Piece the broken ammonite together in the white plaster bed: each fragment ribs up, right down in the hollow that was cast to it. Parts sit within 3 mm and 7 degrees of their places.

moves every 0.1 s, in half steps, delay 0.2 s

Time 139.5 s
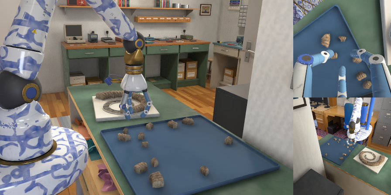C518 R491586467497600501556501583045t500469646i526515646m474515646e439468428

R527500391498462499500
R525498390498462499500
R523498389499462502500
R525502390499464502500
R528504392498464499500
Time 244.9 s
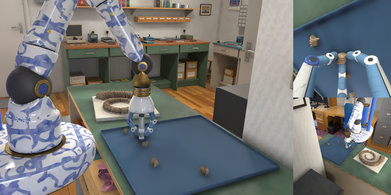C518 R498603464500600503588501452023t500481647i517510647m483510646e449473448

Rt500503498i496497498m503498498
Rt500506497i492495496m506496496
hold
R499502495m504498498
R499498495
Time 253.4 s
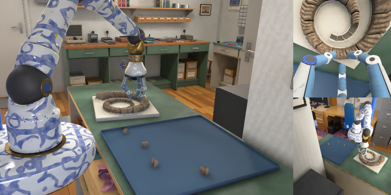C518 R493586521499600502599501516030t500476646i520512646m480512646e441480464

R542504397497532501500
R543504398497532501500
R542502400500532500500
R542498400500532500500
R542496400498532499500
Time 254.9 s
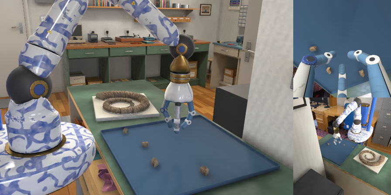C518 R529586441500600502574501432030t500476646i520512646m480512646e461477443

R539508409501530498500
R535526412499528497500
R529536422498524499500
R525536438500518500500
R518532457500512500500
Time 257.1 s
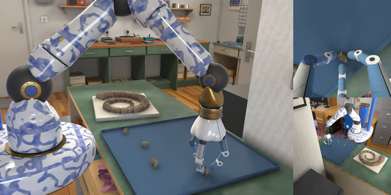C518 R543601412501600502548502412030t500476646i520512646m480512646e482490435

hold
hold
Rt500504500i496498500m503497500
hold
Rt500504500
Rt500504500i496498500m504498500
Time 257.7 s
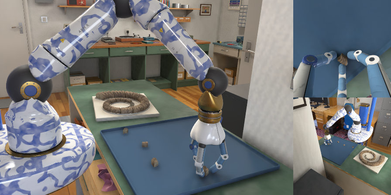C518 R543603412501600502548501412027t500478646i519511646m481511646e483491435

R500504496t500504500i496498500
Rt500504500m504498500
Rt500504500i501501500m499501500
Rt500502500i501501500
Rt500502499i495497498m505498498
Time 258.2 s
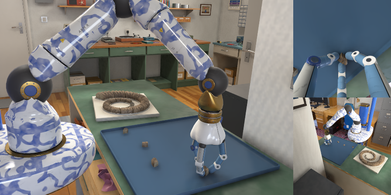C518 R543603412501600502548501412018t500484647i516509647m484509647e483491435

Rt500504498i491495496m509495496
R499502497
R499494497i492497497m508496497
R499486497m508497497
R498474499500498500500
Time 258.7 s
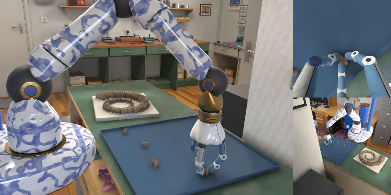C518 R543602412501600502548501412016t500486646i515507646m485508646e483491435

R498460503500494500500i492498497e471484534
R495452509500484500500
R492454518500472500500
R486462529499466502500
R479474541499462502500
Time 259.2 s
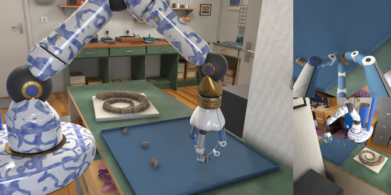C518 R542591415502600502558501418016t500486646i515507646m485508646e477485436

R475486550500462500500
R476494553502462501500
R476500558502462501500
R472504560500462500500i492499497
R469502561500462500500
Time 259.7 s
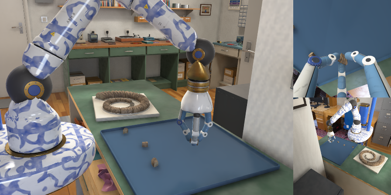C518 R536587430501600502583501444016t500486646i515507646m485508646e467479438

R470500559502462501500
R470502559501462503500
R471504562501462503500i492499497
R471504562502462501500m508498497
R472502560502462501500
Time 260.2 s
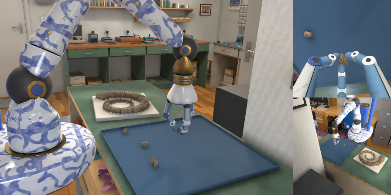C518 R527587448499600502597501477016t500486646i514508646m485508646e460475441

R471500557500464500500
R470500559500464500500
R473500558502462501500
R474500557502462501500
R473500558502462501500t500502499
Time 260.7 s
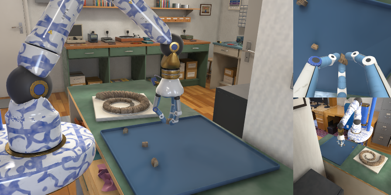C518 R520587463499600502600501509016t500486646i514508646m484508646e456474443

R471502557502462501500
R471502557502462501500e493518544
R473502558500462500500
R475500559500462500500
R476500558502462501500
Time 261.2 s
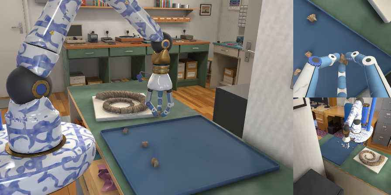C518 R512587482498600501588502547016t500486646i514508646m484508646e451474447

R473500558502462501500m509498496
R472500560503464499500
R472500560503464499500i492499497
R473500558500462500500
R473498558500462500500
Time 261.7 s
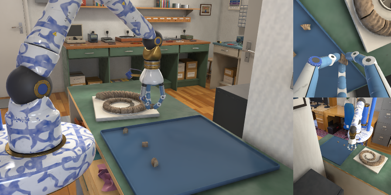C518 R505586498497600501568501573016t500486646i514508646m485508646e450475451

R471500557502462501500
R472502556502462501500
R473502558503462499500t500501499
R473504558501462498500
R474502557500462500500
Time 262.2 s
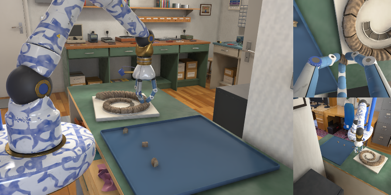C518 R496586516497600500535501594016t500486646i514508646m485508646e450479458

R474502557502462501500
R472498556503462499500
R470498552503464499500
R475498548500464500500
R480500539500462500500
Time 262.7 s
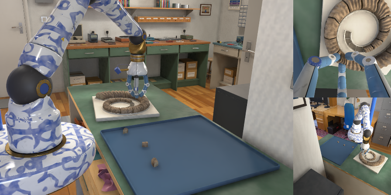C518 R489586531498600499503501600016t500486645i514508646m485508646e450483463

R484502528503462499500
R489508519503466499500
R492520509502472501500t500501500
R495530501500482500500
R495536497500492500500
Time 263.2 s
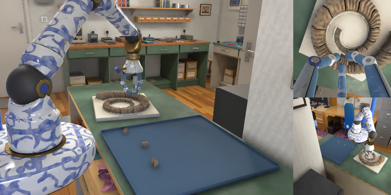C518 R485588540498600498469501595016t500486645i514508646m485508646e451487468

R497538498
R500534496
R499524495
hold
R498502496
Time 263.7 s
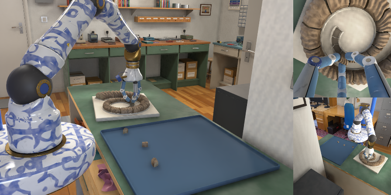C518 R484597541498600498464501593016t500486646i514508646m485508646e453492471

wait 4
R499498495
hold
hold
hold
R500504496500496500500e499536534
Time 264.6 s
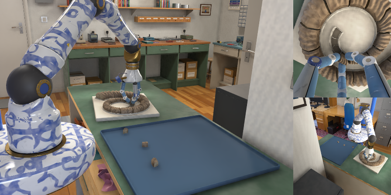C518 R484597541498600498464501593016t500486646i514508646m485508646e453492471

R500508496
R500508496
R500506496i494499498m507499498
Rt500501500i498500499m502500499
Rt500499500i501500500m499500500
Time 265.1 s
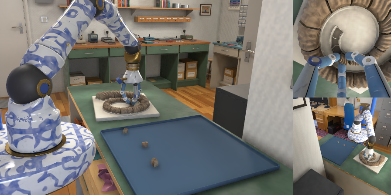C518 R484599541498600498462501593016t500486646i515508646m485508646e453492472

R499500495t500498500i501501500m499501500
Rt500497500i501501500m498501500
Rt500497500i502502500
Rm498501500
Rt500498500i501501500m499501500
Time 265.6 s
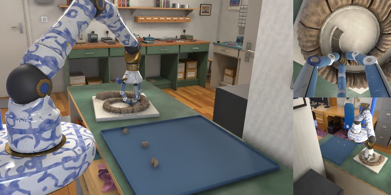C518 R484599541498600498462501593021t500483646i516509647m482509647e453492472

R499500497500496500500t500498500m500501500
R497502501500486500500
R495502504501476498500t500498501
R494500506503470499500
R494500506502472501500
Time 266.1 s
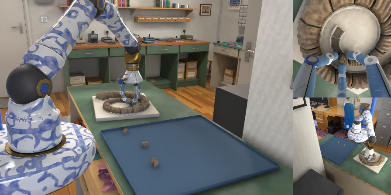C518 R484599542499600497453502588024t500480646i518510647m482510647e453493473

R496502502500482500500
hold
R498500496500504500500
R501498494502510501500
R502490492502510501500
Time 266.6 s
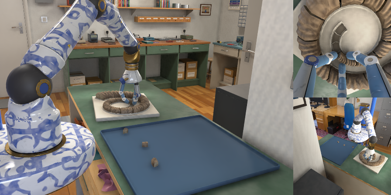C518 R483599543499600497442502582025t500479647i518510647m482511647e454493473

R500480493500508500500
R497474494
R497472494500502500500
R500482493
hold
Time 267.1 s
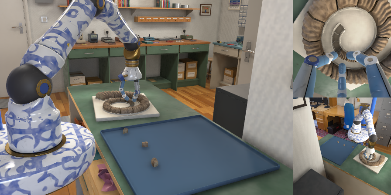C518 R484593542499600497447502585025t500479647i518510647m482511647e453491471

hold
hold
R509496492
R526492492
R548488493
R565486496
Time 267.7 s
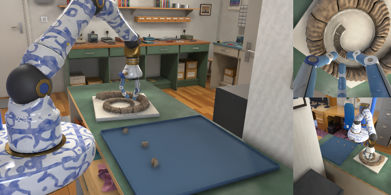C518 R485592542499600497447502585025t500479647i518510647m482511647e453491470

R573490494
R570496492
R553500492
R536502493
R517502494
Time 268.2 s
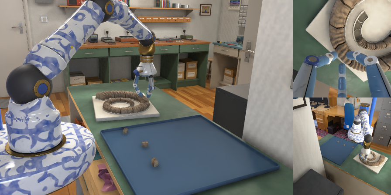C518 R501589542498600497448502585025t500479647i517510647m482511647e461496471

hold
hold
hold
hold
hold
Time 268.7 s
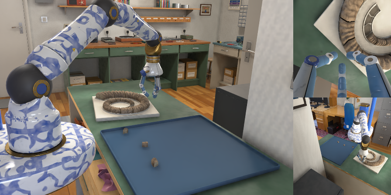C518 R507590541499600497448502585025t500479647i517510647m482511647e464499471

hold
R498502496
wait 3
R498486487500502500500t500498500i502501500m499501500
R499476481500506500500
R499482462502510501500
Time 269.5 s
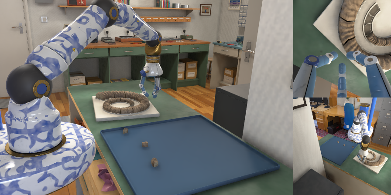C518 R507590542499600497448502585025t500479647i518510647m482511647e464499471

R497494445502516501500
R495500421500522500500
R494502404500526500500
R495500389500530500500
R498500383500532500500
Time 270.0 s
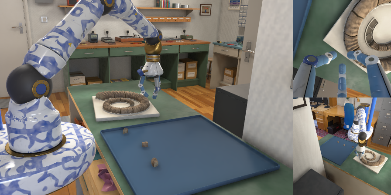C518 R506587525499600498463501593029t500477647i519511647m481511647e461487461

R498500383499532502500
R499500386499532502500e487484483
R501502387497532501500
R503502388497532501500
R503500388499532502500
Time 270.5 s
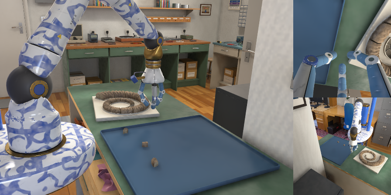C518 R506587498498600499490500599029t500477647i519511647m481511647e456477449

R501498387499532502500
R497498385499530502500
R497500382499530502500
R497500382497532501500
R498498388497532501500
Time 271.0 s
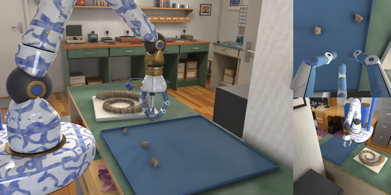C518 R506586469498600500520500598029t500477647i519511647m481511647e451470436

R499500391500532500500
R500506393500532500500
R500518401499530502500
R501530410499526502500
R500534424497520501500
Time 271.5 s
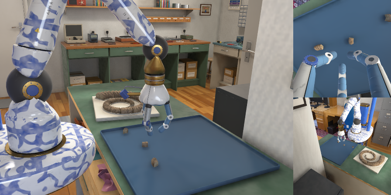C518 R506587440498600501548500588029t500477647i519511647m481511647e448467425

R499532439497516501500
R501528459500510500500
R502526473500504500500
hold
R499506495
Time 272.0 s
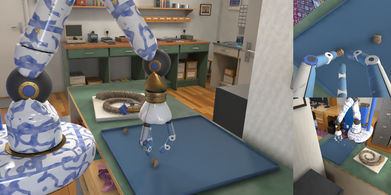C518 R507595424497600501561501579029t500477647i519511647m481511647e455469422

hold
hold
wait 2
R500504496
R503506495
hold
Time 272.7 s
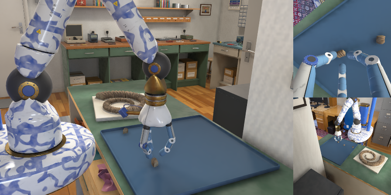C518 R506595424498600500561501579029t500477647i519511647m481511647e456469422

hold
hold
R499514495500502500500
R499528495500504500500
R499532495
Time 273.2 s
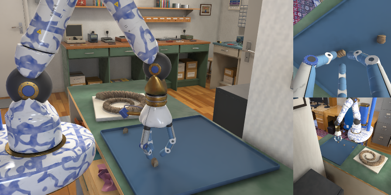C518 R507597423498600500562501579029t500477647i519511647m481511647e457470423

R500530496
R500522496
R499516497
hold
hold
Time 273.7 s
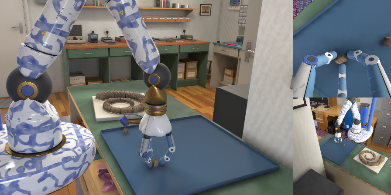C518 R507602423497600500562502578029t500477647i519511647m481511647e461472423

R500506496t500503500i498499500m502498500
Rt500505500i496498500m504497500
Rt500505500
Rt500505500i496498500m504498500
Rt500505500i496498500m504498500
Rt500501500i496497500m501500500
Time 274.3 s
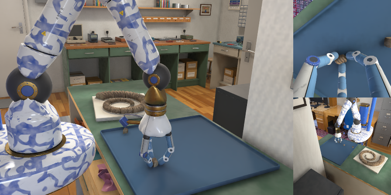C518 R507603423498600500562502578020t500482647i516509647m484509647e462472423

Ri496497500
Rt500504498i496498498m505497498
Rt500508497i494497496m508495496
hold
R498504496i496498498
R498498496m507494497
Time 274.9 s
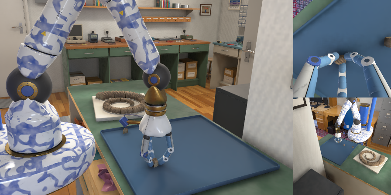C518 R507603423498600500562501578016t500484647i512507646m485509647e462472423

R499490497t500505498i497498499m506494497
R502480497t500504499i498499499m505495498
R501468498500496500500t500504498
R498456503500492500500m505494497
R495452513502480501500
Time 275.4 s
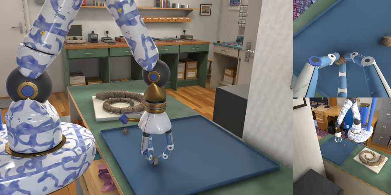C518 R507600423498600500562501578015t500484647i512507646m486509647e459471423

R495456525502468501500i497499498m506494496
R494468538500462500500t500505498i496498498m507494496
R491482548499462502500i497499499m506494497
R488492553501462503500i498500499m504495497
R487500557502462501500
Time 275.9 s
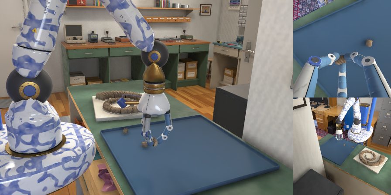C518 R505587431498600499541501591015t500484647i512507645m486509647e447466422

R488502560502462501500i498500499m505494497
R486502559502462501500i499499500
R487502557501462498500
R487500557501462498500
R488500560502462501500
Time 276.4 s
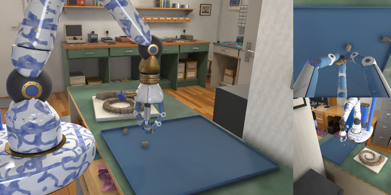C518 R501587448498600498505502600016t500484647i512508646m485509647e446466425

R488504560502462501500
R489504558502462501500e515514546
R489500558502464501500
R488502560502464501500
R485504561502462501500
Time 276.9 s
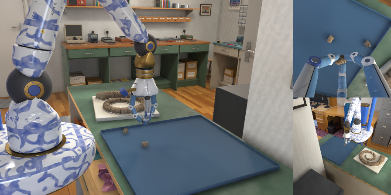C518 R498587463498600498473502596015t500484647i512507646m485509647e446467430

R485504561501462498500
R486502559501462498500
R488500560502462501500
R488498560502462501500
R486500559502462501500
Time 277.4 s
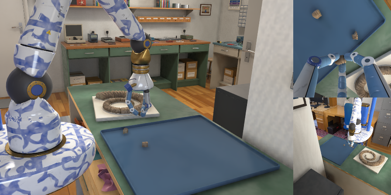C518 R494587482499600497438502579015t500484647i512507646m485509647e449469437

R485500558502462501500
R486502559503464499500
R487502562503464499500
R485502561500462500500
R487500557500462500500
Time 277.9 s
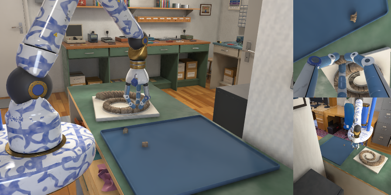C518 R490587499500600497415501552015t500484647i512507646m485509647e452473444

R486500556503462499500
R485502558503464499500
R486504559502464501500
R488506560502462501500i498500499m506493496
R489504554503462499500m507493496
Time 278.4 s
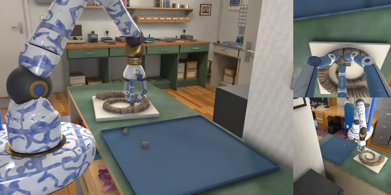C518 R487587517501600497402501519015t500484647i512507646m485509647e456478452

R489500547501462498500t500506498i497500499
R489498535500462500500i497499499
R493500524502464501500
R496510514503470499500i498500499
R497522505503476499500i498499499e509540544
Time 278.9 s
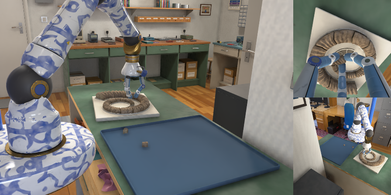C518 R484587530501600497402501483015t500485647i512508646m485509646e459484459

R497534501502486501500t499505498i499500500m506493497
R501538498t500504498i500501500m505494497
R502536497
R499526497501500498500i499500500
R498514496m506494497
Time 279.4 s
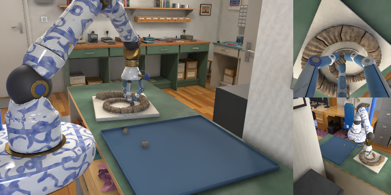C518 R485595532501600498405501468015t500484647i512508646m485509647e461488463

hold
hold
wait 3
R499498495
hold
R498498496
